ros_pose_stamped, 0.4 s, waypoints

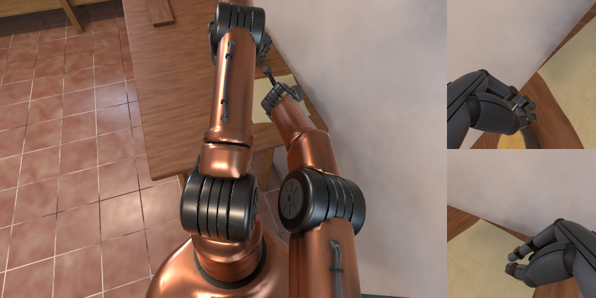R 344 523 898, -3 64 -77, 100 1 -3, 0, tips 11 31 104, 16 44 106, 5 36 60, -8 34 54. L 341 714 898, 2 1 -100, -100 -1 -2, 0, tips 12 -34 104, 19 -46 107, 3 -46 105, -11 -46 103. Camera -1 64 1473, 15 47 -87, 96 -29 0
right_pose: {position: {x: 0.3441, y: 0.5231, z: 0.8979}, orientation: {x: -0.665, y: -0.665, z: -0.229, w: 0.252}}
right_gripper: {position: 0.0000}
right_thumb: {thumb_x: 0.0112, thumb_y: 0.0305, thumb_z: 0.1040}
right_index: {index_x: 0.0159, index_y: 0.0442, index_z: 0.1059}
right_middle: {middle_x: 0.0053, middle_y: 0.0364, middle_z: 0.0604}
right_ring: {ring_x: -0.0083, ring_y: 0.0342, ring_z: 0.0537}
left_pose: {position: {x: 0.3409, y: 0.7140, z: 0.8980}, orientation: {x: -0.712, y: 0.702, z: -0.002, w: 0.011}}
left_gripper: {position: 0.0000}
left_thumb: {thumb_x: 0.0118, thumb_y: -0.0336, thumb_z: 0.1042}
left_index: {index_x: 0.0185, index_y: -0.0460, index_z: 0.1066}
left_middle: {middle_x: 0.0030, middle_y: -0.0460, middle_z: 0.1055}
left_ring: {ring_x: -0.0106, ring_y: -0.0462, ring_z: 0.1029}

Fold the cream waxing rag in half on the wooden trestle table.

right_pose: {position: {x: 0.3590, y: 0.5003, z: 0.8409}, orientation: {x: -0.701, y: -0.629, z: -0.248, w: 0.227}}
right_gripper: {position: 0.0271}
right_thumb: {thumb_x: 0.0117, thumb_y: 0.0125, thumb_z: 0.1043}
right_index: {index_x: 0.0127, index_y: 0.0651, index_z: 0.1060}
right_middle: {middle_x: 0.0053, middle_y: 0.0363, middle_z: 0.0626}
right_ring: {ring_x: -0.0083, ring_y: 0.0342, ring_z: 0.0548}
left_pose: {position: {x: 0.3797, y: 0.6903, z: 0.8432}, orientation: {x: -0.668, y: 0.744, z: 0.007, w: 0.003}}
left_gripper: {position: 0.0382}
left_thumb: {thumb_x: 0.0128, thumb_y: -0.0141, thumb_z: 0.1044}
left_index: {index_x: 0.0174, index_y: -0.0645, index_z: 0.1054}
left_middle: {middle_x: 0.0035, middle_y: -0.0645, middle_z: 0.1055}
left_ring: {ring_x: -0.0106, ring_y: -0.0647, ring_z: 0.1024}
